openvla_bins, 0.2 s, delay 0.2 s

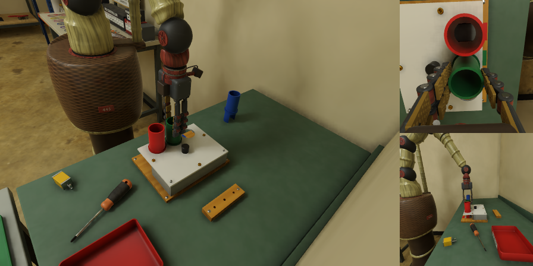R -85 -27 716, -10 76 65, -65 -54 53, 48. Base. Camera 581, 9 -76 -64

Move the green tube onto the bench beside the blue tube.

131 105 109 128 128 128 69 128 128 128
